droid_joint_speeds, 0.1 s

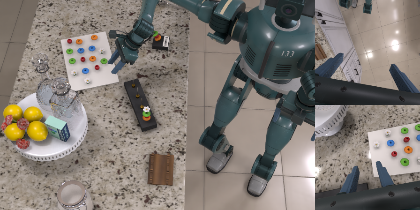R joints 107 99 -96 124 -119 83 63, 397 -506 118, 48 -37 -80, -62 -78 0, 41. L joints 135 35 -98 77 -57 115 -133, 434 207 353, 0 0 -100, 0 100 0, 110. Torso joints 377. Base. Camera 1266 259 1526, -48 -31 -83, -55 84 0

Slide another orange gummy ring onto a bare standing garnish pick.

[-0.15, 0.25, 0.07, -0.48, 0.08, -0.16, -0.30, 0.63, 0.00, 0.00, 0.00, 0.00, 0.00, 0.00, 0.00, 0.00, -0.001, 0.000, 0.000, 0.00]
